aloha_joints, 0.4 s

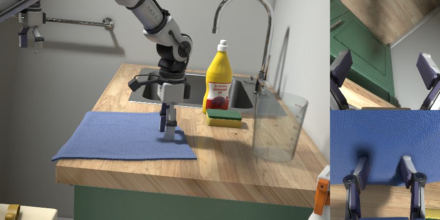R joints 131 16 82 -14 -48 28, 620 -375 16, 0 0 -100, 51 86 0, 50. L joints 147 0 97 0 -50 0, 562 249 107, 0 0 -100, 0 100 0, 96. Torso joints 606. Camera -123 -1124 412, 66 68 -31, 73 -68 9
[2.562, 0.001, 1.693, -0.002, -0.868, 0.001, 1.00, 2.280, 0.286, 1.425, -0.247, -0.845, 0.485, 0.52, 0.606]

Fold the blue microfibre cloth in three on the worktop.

[2.560, -0.001, 1.690, -0.001, -0.871, 0.001, 1.00, 2.176, 0.322, 1.201, -0.226, -0.956, 0.403, 0.51, 0.606]
